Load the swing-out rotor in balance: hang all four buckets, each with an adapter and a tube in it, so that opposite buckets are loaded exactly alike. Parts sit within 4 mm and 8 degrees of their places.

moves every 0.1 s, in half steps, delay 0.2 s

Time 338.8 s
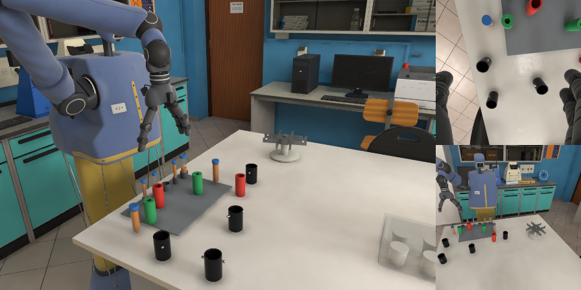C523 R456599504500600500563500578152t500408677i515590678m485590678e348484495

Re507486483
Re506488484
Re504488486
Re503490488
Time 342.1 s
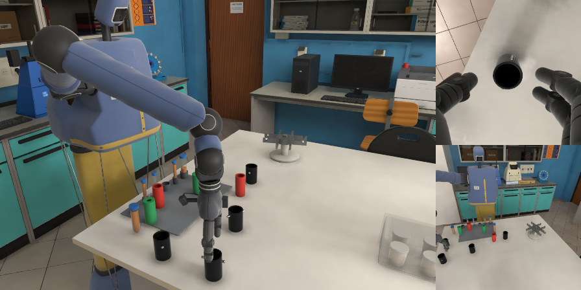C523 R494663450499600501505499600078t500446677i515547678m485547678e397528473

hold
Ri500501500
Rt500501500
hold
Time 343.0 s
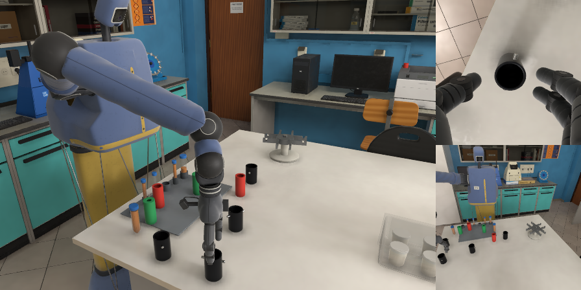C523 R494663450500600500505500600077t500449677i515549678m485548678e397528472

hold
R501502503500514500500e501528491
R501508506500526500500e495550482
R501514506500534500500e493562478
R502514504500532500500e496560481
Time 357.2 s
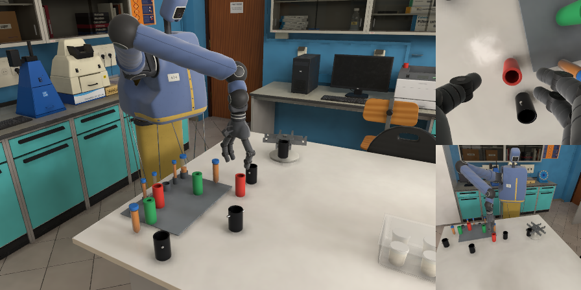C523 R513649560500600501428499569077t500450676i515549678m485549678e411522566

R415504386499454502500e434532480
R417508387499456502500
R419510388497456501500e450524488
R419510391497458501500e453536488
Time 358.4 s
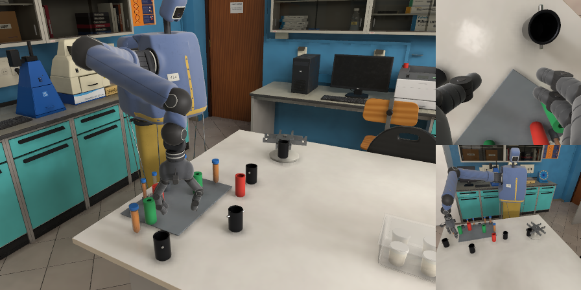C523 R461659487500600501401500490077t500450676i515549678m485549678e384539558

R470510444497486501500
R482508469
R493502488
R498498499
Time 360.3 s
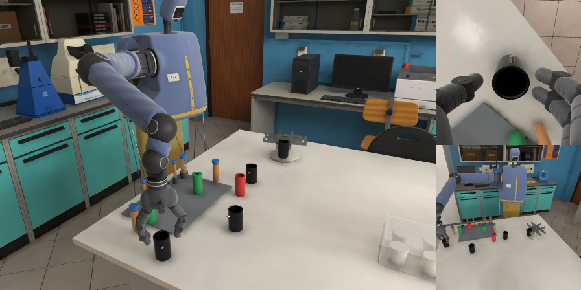C523 R453672472499600500403499476069t500454676i515545678m485545678e388551556

Rt500511501i500489501m500488501
Rt500510500i500489500m500488500
Rt500505499i500496499m500496499
Rt500514495i500490497m500490497
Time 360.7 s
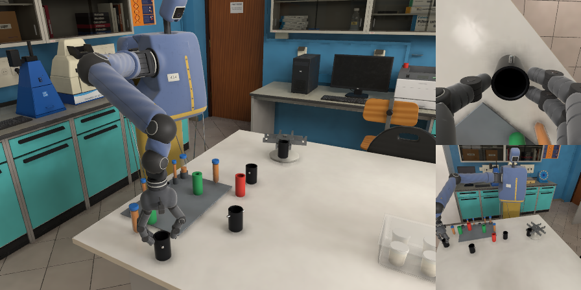C523 R453672473500600500403500476047t500465677i515534678m485534679e388551556

Rt500523491i500484495m500483494
R499494504t500523492i500483496m500482495
R499480504t500525492i500480495m500479495
R502466511
R519456539
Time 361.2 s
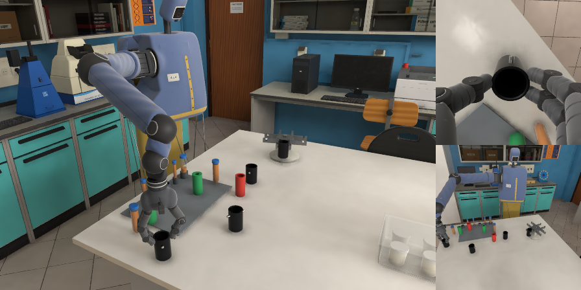C523 R453672473500600500403500476044t500467676i515534678m485534678e388550556

R539454572500502500500m500479494
R559452595500504500500
R572454608502506501500
R578456613502506501500
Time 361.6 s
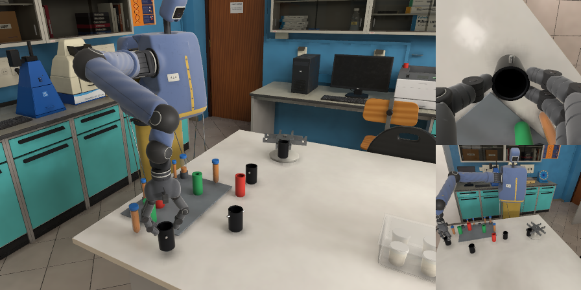C523 R459663482500600499403500477044t500467676i515534678m485534678e382544557

R580460614502506501500e519480503
R578462613502506501500e527480503
R579462608503506499500e534484503
R580464607503508499500e541488503
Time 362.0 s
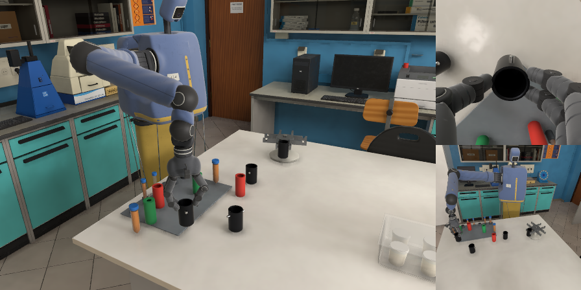C523 R474655505499600499402499482044t500467676i515534678m485534678e384539558

R582466608503508499500e552474508
R585466610502508501500e564460512
R587466611502508501500e569466512
R587468614502508501500e569480512
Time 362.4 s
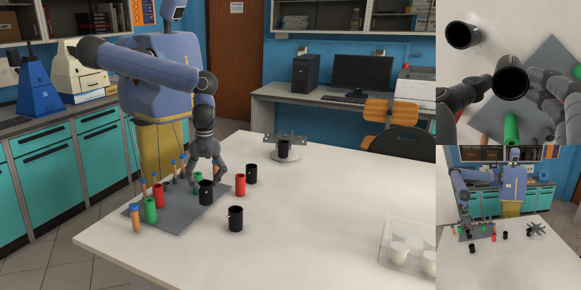C523 R491649526499600499401499487044t500467676i515534678m485534678e393532560

R585472614501508498500e573472517
R586472613501508498500e578460523
R586470613501508498500e583468524
R583474613502508501500e584488522
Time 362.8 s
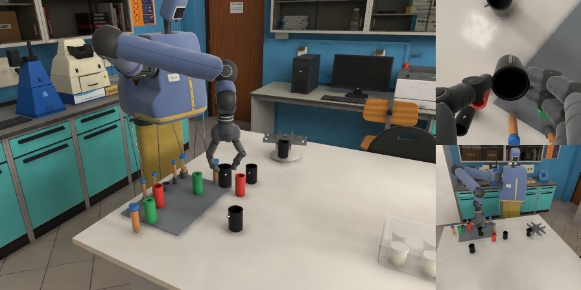C523 R509643550499600499400499493044t500467676i515534678m485534678e408524564

R585474610502510501500e584494522
R586476608502510501500e590482531
R587476607501508498500e593466545
R586476608501508498500e591472547
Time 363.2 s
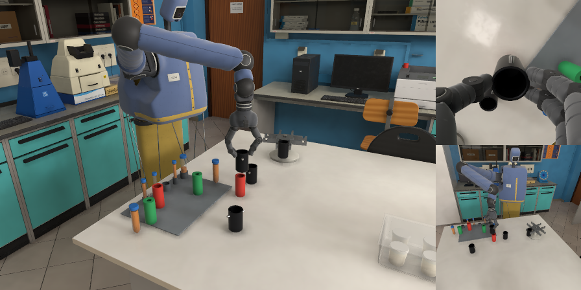C523 R526638572498600500400498500044t500467676i515534678m485534678e426520570

R586476608500508500500e591488544
R586480606500508500500e592500542
R586484606500508500500e593504545
R587484607501508498500e592506550
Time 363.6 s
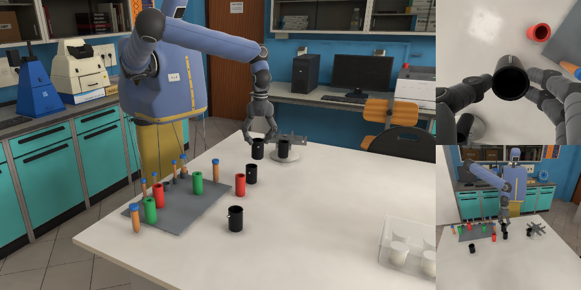C523 R544634594498600500400498506044t500467676i515534678m485534678e445515580

R590484611501508498500e595490566
R591488612500508500500e598480580
R590490611500508500500e597492582
R588494609500508500500e591512573
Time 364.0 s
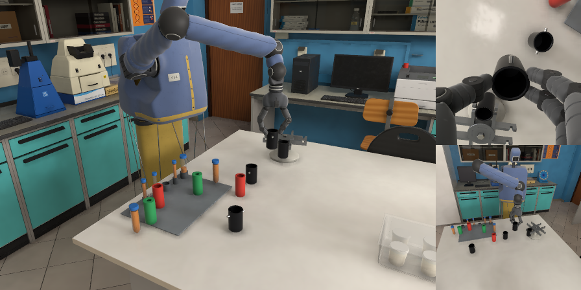C523 R563632616498600500401498512044t500467676i515534678m485534678e465512595

R586496606501506498500e588520573
R587500604501506498500
R588508605501506498500
R587512607498506499500
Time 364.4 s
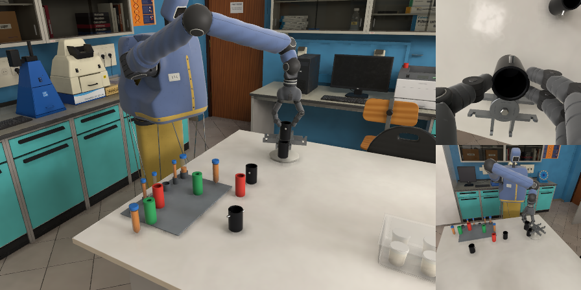C523 R581631638498600500401498517044t500467676i515534678m485534678e484515611

R585514603498506499500
R575518586
R560520564499504497500
R538520537
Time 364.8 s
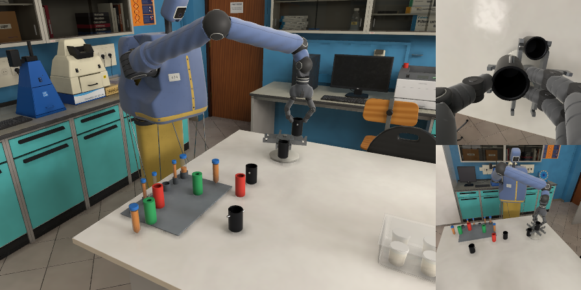C523 R599634660497600501402497521044t500468676i515534678m485534678e501522631

R518516517
R504508505
hold
hold
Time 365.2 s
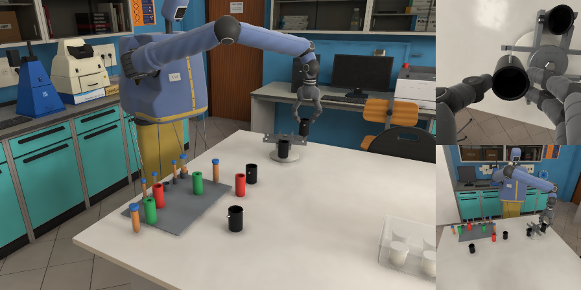C523 R607639667498600500403498523044t500468676i515534678m485534678e505526637

hold
R497496501
hold
R496498499
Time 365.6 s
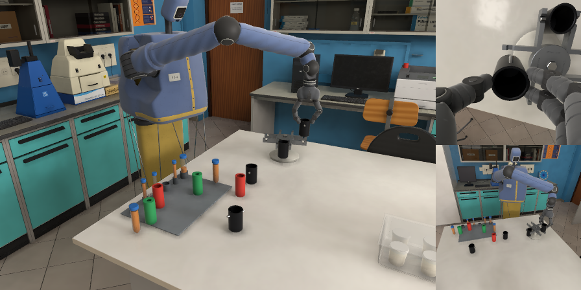C523 R607639667498600500403498523044t500468676i515534678m485534678e505526636

R494498498
hold
R496496499
R497496501
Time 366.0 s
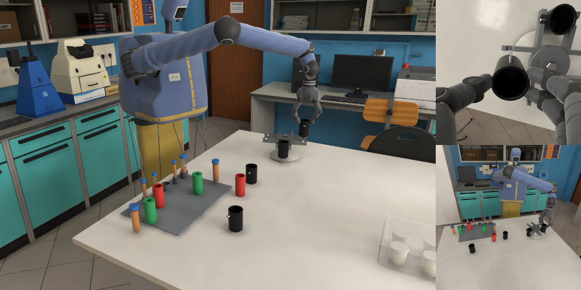C523 R606639667498600500403498523044t500468676i515534678m485534678e505526636

hold
R499498502
R497504501
R497512498500502500500
R497518498
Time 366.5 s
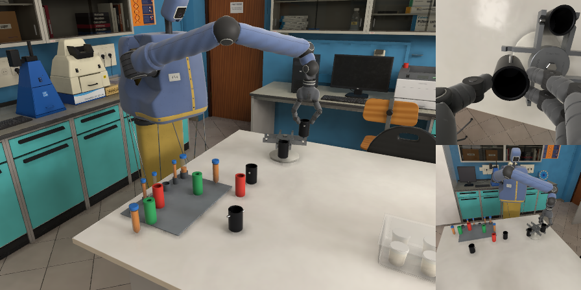C523 R606640666498600500403498523044t500468676i515534678m485534678e505526636

R497526501
R498534503
R498542503e508528498
R497546501e508530498
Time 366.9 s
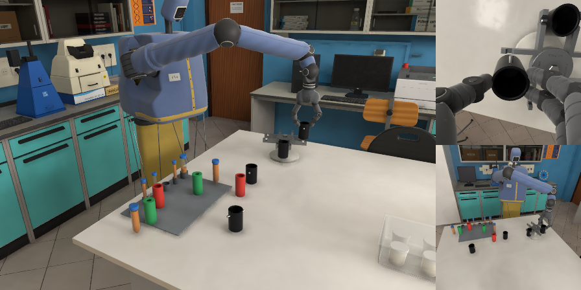C523 R606645666498600500403498524044t500468676i515534678m485534678e506530635

R497548501e508532496
R497544501e508534496
R499536502e507530500
R497528501
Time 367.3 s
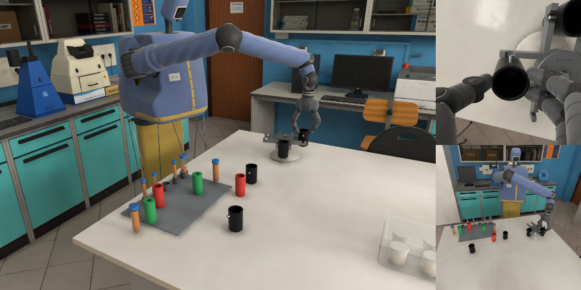C523 R606655666498600501403498524044t500468676i515534678m485534678e507535634

R497520501
hold
hold
R497496501
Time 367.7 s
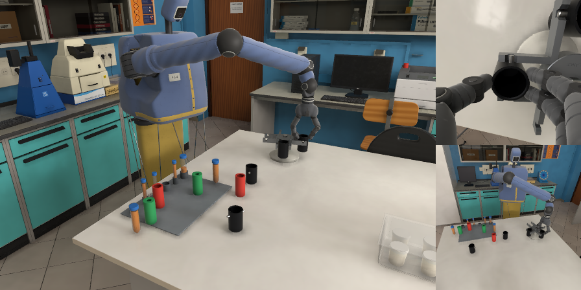C523 R606661666498600500403498524044t500467676i515534678m485534678e508539634

hold
hold
R498496503
Rt500517495i500486496m500485496
Rt500505499i500496499m500496499
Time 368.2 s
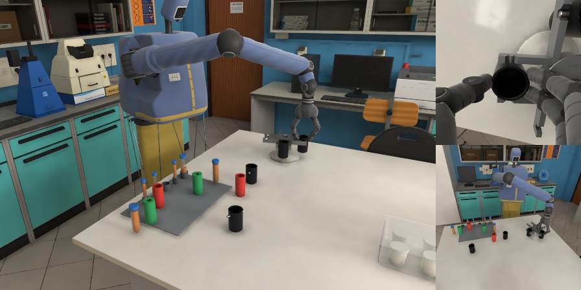C523 R606661666498600500403498523044t500467676i515534678m485534678e508539634

Rt500499500i500501500m500501500
Rt500498500i500502500m500502500
Rt500497500i500503500m500503500
Rt500496500i500504500m500504500
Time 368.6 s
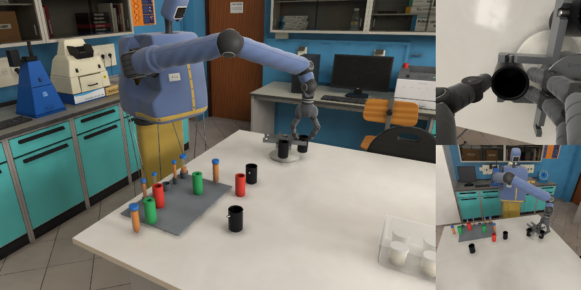C523 R606661666498600500403498523048t500465676i515535678m485535678e508539634

Rt500495500i500505500m500504500
Ri500502500
Ri500501500
hold
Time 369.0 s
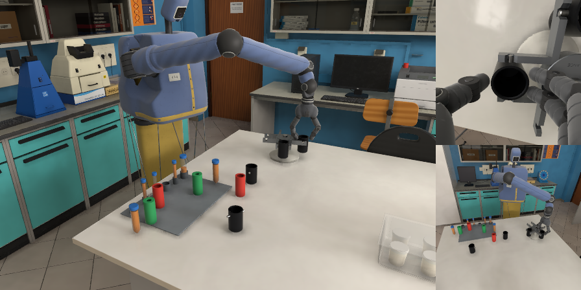C523 R606661666498600500403498524057t500460676i515539678m485539678e508539634

R499494502
R498482503
R491468499
R473454479
R451448458t500494500i500505500m500505500
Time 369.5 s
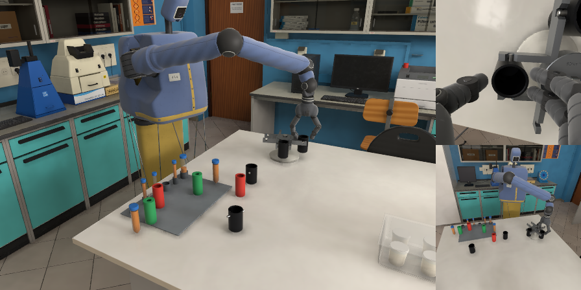C523 R606658666498600500403498524058t500459676i515539678m485540678e507537634

R429450433501502498500t500490500i500510500m500509500
R413460418m500509500
R400472409502504501500i500506500e418468404
R399480410
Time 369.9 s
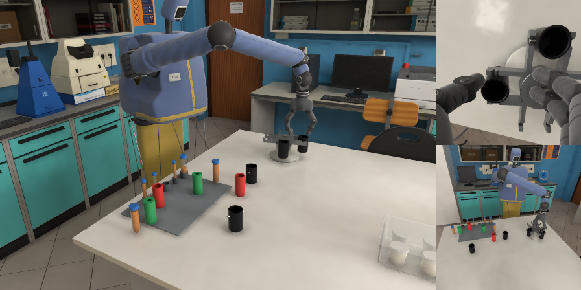C523 R593649653500600500403500524073t500451676i515547678m485547678e495528617

R398488412499504502500
R396496414499504502500
R398504412
R397510409501504503500e408498426
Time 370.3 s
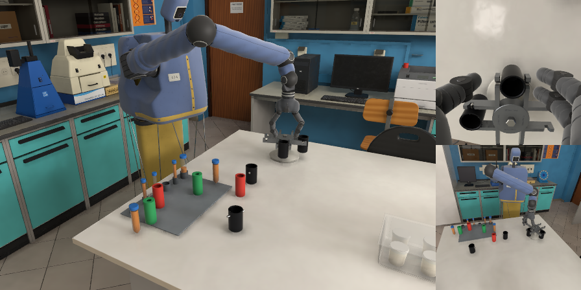C523 R572647634500600500404500527077t500450676i515549678m485549678e476523598

R398518412e407500430
R400522416500504500500e408508436
R408532419e415518440
R414538423e424524449
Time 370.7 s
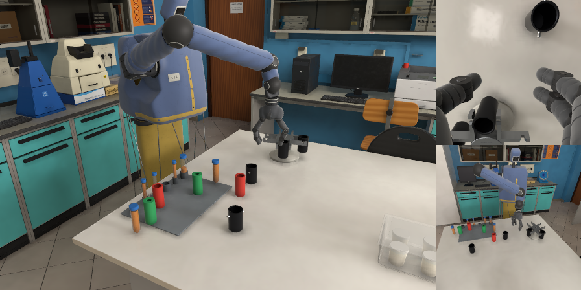C523 R551650615500600500404500529077t500450676i515549678m485549678e455522583

R430542439499502502500
R447542457
R471534476499502502500
R487524491
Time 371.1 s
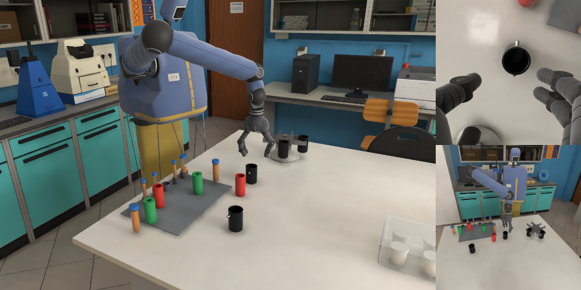C523 R536659601500600500405500530077t500450676i515549678m485549678e441527573

R496512502
hold
hold
hold
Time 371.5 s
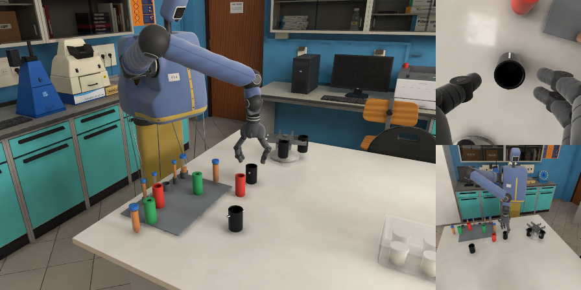C523 R534663600499600500405500531077t500450676i515549678m485549678e440529572

hold
hold
R504498505
hold
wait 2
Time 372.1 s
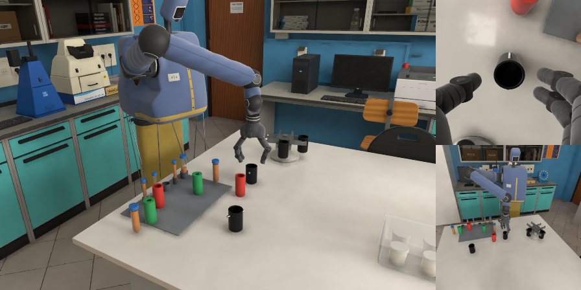C523 R534663600499600500405500531077t500450676i515549678m485549678e441529573

R499510504
R499524504
R498534506
R501532506t500504500i500496500m500496500
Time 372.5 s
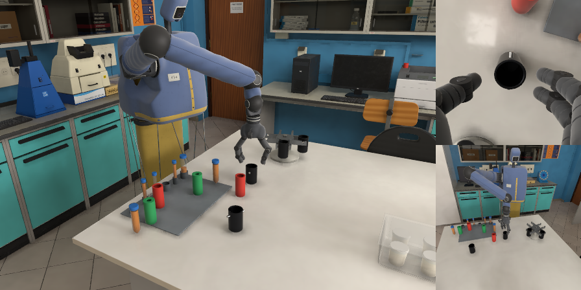C523 R534666600499600500405499531077t500450676i515549678m485549678e441531572

R499524504i500497500m500497500
R501514503t500511499i500492499m500492499
Rt500506500i500494500m500494500e501504498
R499500504t500512500i500488500m500488500
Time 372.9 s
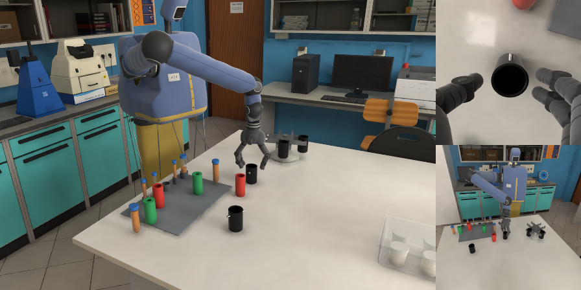C523 R534671601499600500405499531069t500454676i515545678m485545678e442535572

Rt500511501i500489501m500488501
Rt500510500i500489500m500488500
Rt500505499i500497499m500496499
Rt500513495i500490497m500492497
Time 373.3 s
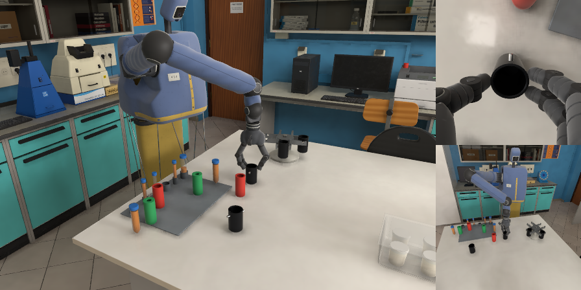C523 R534671601499600500405500531046t500465677i515535678m485533678e443535572

Rt500523492i500483495m500485495
R501494503t500523492i500482495m500484495
R501482503t500524492i500479495m500481495
R501464506500498500500
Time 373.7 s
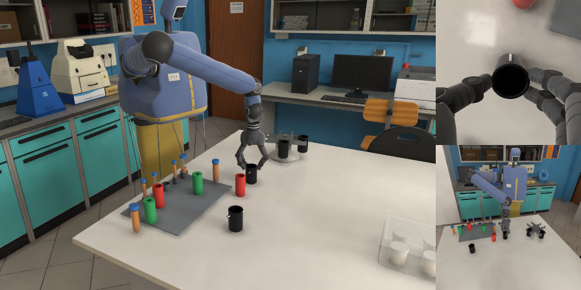C523 R534672601499600500405499531044t500468676i515535678m485533677e443535572

R510438521500488500500
R520418542500474500500m500482495e514446526
R535410569500462500500e534436539
R547412592499456502500e551440549
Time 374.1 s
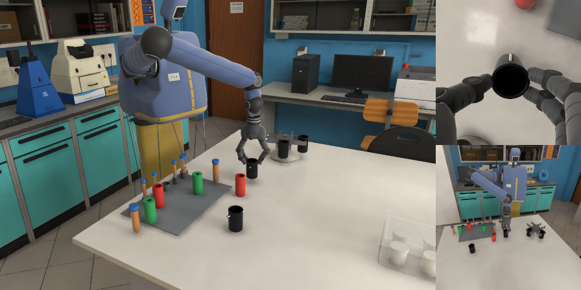C523 R536661604500600500403500522043t500468676i515534678m485532677e443527574

R555420604499450502500e563446557
R556430610501446503500e566450563
R559438609502442501500e568454567
R562444612502440501500e571458574
